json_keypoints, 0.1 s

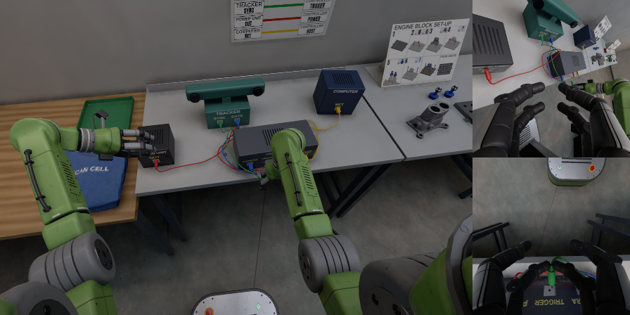R 499 -190 917, 6 1 -100, -5 100 0, 59, tips 18 -38 147, 18 38 147, -18 9 144, -18 -9 144. L 557 211 1119, 32 -71 -63, -23 -70 67, 20, tips 18 18 147, 18 -18 146, -18 -18 147, -18 18 147. Base. Head -6 55. Camera 105 -7 1667, 57 -6 -82, -11 -99 0
{"right": {"points": [491.6, -190.2, 1037.0, 501.1, -229.1, 917.1, 497.5, -150.0, 917.3], "thumb": [18.3, -37.7, 146.7], "index": [18.4, 37.5, 146.9], "middle": [-18.4, 8.6, 143.5], "ring": [-18.4, -8.6, 143.6]}, "left": {"points": [518.3, 296.0, 1194.8, 551.9, 197.2, 1132.4, 561.2, 225.2, 1105.7], "thumb": [18.4, 17.9, 147.0], "index": [18.4, -17.9, 146.1], "middle": [-18.4, -17.9, 146.6], "ring": [-18.4, 18.3, 146.8]}, "base": [0.0, 0.0, 0.000], "head": [-0.106, 0.958]}

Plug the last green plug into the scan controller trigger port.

{"right": {"points": [491.7, -190.4, 1037.0, 501.1, -229.7, 917.1, 497.5, -149.8, 917.3], "thumb": [18.3, -38.2, 147.0], "index": [18.4, 37.8, 147.0], "middle": [-18.4, -7.0, 135.7], "ring": [-18.4, 7.5, 135.1]}, "left": {"points": [518.4, 296.0, 1194.8, 552.0, 197.1, 1132.4, 561.3, 225.2, 1105.7], "thumb": [18.4, 17.8, 147.0], "index": [18.4, -18.0, 146.1], "middle": [-18.4, -17.8, 146.7], "ring": [-18.4, 18.0, 146.7]}, "head": [-0.106, 0.957]}
